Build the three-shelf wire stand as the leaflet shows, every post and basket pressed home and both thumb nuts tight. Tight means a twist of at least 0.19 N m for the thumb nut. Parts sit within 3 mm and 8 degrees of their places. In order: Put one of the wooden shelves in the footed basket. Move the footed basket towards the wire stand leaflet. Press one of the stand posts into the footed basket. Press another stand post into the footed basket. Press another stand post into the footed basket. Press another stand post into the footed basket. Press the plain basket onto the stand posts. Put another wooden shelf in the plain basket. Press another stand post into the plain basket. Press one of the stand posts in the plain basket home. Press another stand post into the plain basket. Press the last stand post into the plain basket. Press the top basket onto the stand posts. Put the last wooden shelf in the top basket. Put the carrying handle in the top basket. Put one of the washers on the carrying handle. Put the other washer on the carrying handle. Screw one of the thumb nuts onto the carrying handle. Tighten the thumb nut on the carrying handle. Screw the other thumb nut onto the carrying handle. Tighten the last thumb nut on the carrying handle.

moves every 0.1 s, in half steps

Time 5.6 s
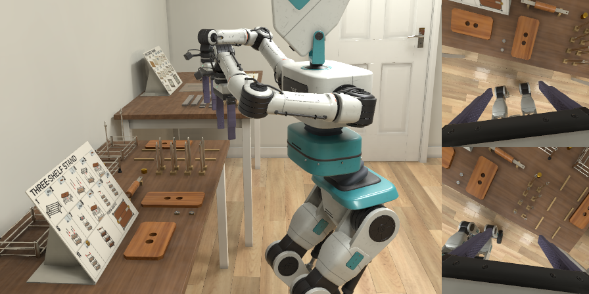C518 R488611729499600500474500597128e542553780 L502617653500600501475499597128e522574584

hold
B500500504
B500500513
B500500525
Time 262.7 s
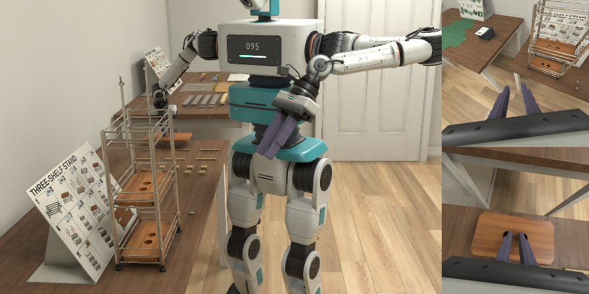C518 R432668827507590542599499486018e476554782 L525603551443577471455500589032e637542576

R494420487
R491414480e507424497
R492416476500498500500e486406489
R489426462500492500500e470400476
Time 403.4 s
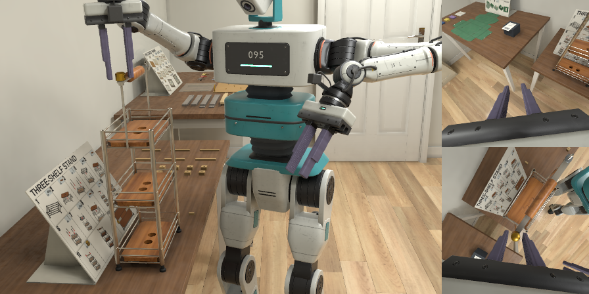C518 R439549545501600501595499533038e438515612 L541603517448577462441500581032e648544559

hold
R500500500500500500497
hold
R500500500500500500497
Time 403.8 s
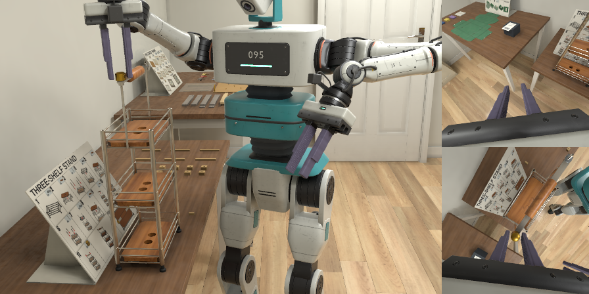C518 R439549545501600502595499533032e438515612 L541603517448577462441500581032e648544559

hold
R500500500500500500497
hold
R500500500500500500497
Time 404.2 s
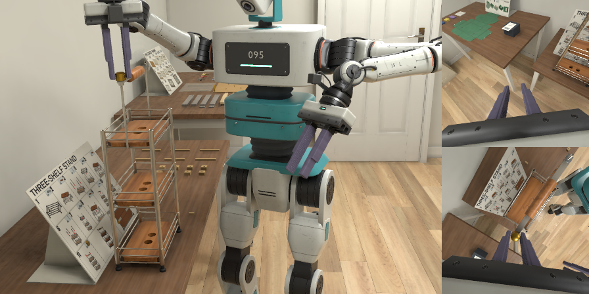C518 R439549545501600502595499533026e438515612 L541603517448577462441500581032e648544559

hold
R500500500500500500497
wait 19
R500500500500512500500
R500500500500544500500
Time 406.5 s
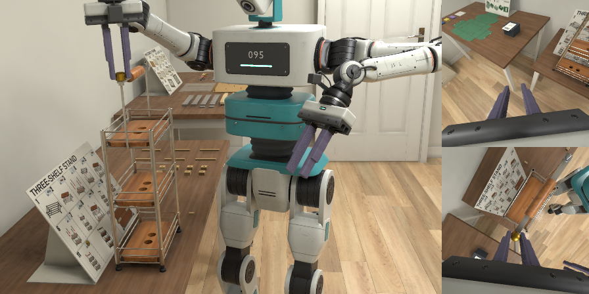C518 R439549545501600502596499529024e438515612 L541603517448577462441500581032e648544559

R500500500500570500500
R500500500500578500500
R500500500500578500500
R500500500500580500500
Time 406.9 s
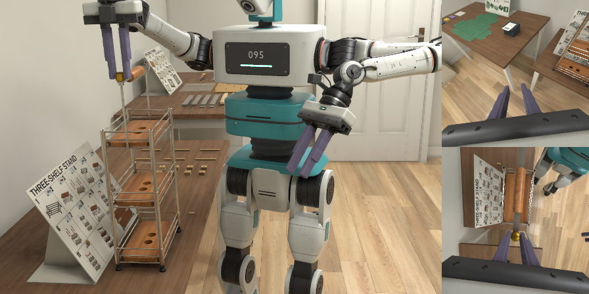C518 R439549545501600501597499475024e438515612 L541603517448577462441500581032e648544559

R500500500501580498500
R500500500501578498500
R500500500500578500500
R500500500500580500500
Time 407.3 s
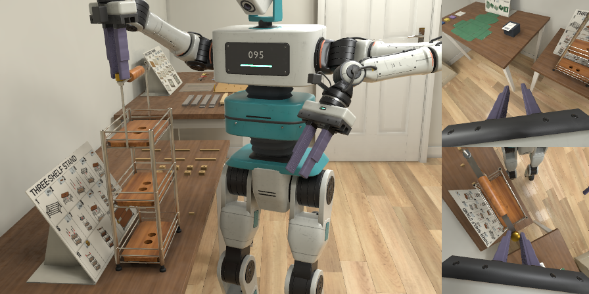C518 R439549545502600500566499425024e438514613 L541603517448577462441500581032e648544559

R500500500500580500500
R500500500500580500500
R499500502500580500500
R499500502500580500500
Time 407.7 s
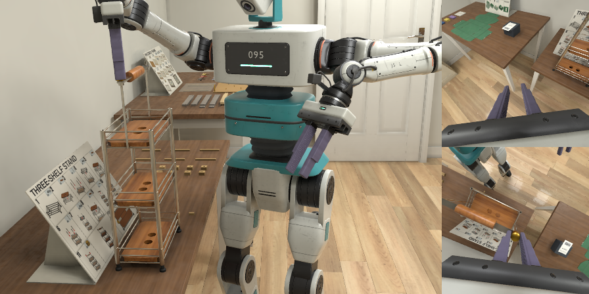C518 R439549545502600499512499401024e437514614 L541603517448577463441500581032e648544559

R500500500501578498500
R500500500501578498500
R500500500500580500500
R499500502502580501500
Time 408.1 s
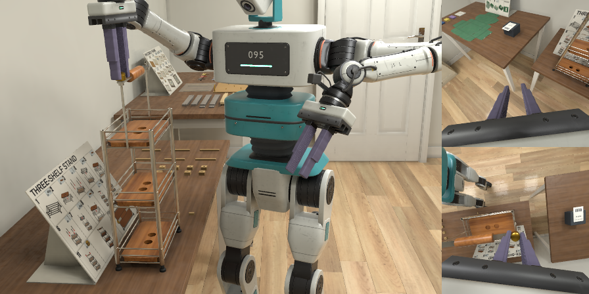C518 R439549545501600498454499411024e437513614 L541603517448577463441500581032e648544559

R499500502502580501500
R500500500500580500500
R500500500500580500500
R500500500500566500500
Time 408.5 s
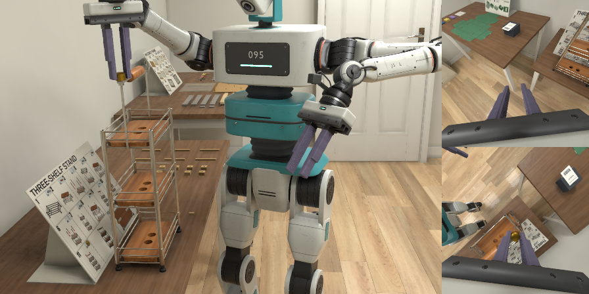C518 R439549545500600498412499453024e437512615 L541603517448577462441500581032e648544559

R500500500500536500500
hold
hold
R500500500500500500514
hold
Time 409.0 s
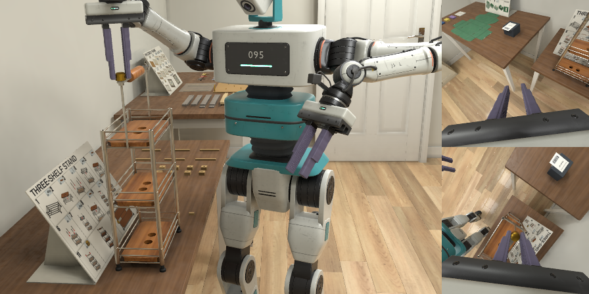C518 R439549545500600498405499468024e437512615 L541603517448577463441500581032e648544559

hold
hold
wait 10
R500500500500500500497
hold
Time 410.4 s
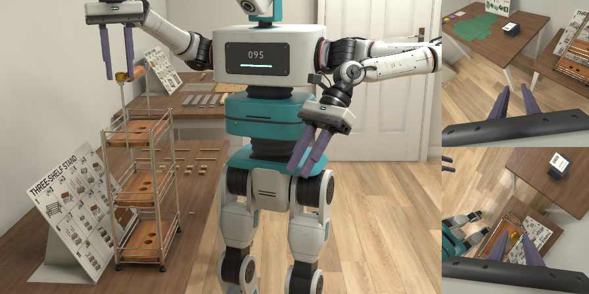C518 R439549545500600498405499468038e437512615 L541603517448577462441500581032e648544559

hold
hold
R500500500500500500497
hold
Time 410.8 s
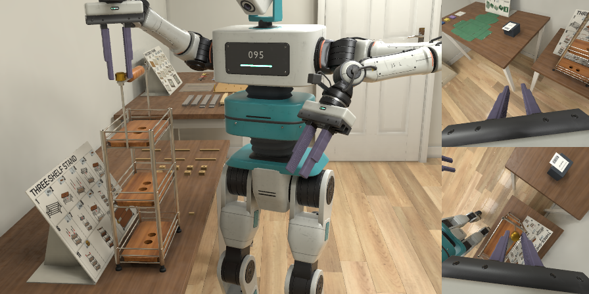C518 R439549545500600498405499468032e437512615 L541603517448577462441500581032e648544559

R500500500500500500497
hold
R500500500500500500497
hold
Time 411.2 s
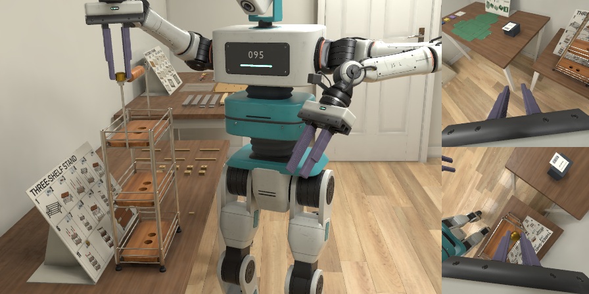C518 R439549545500600498405499468026e437512615 L541603517448577462441500581032e648544559

R500500500500500500497
hold
R500500500500500500497
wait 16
R500500500500500500514
hold
hold
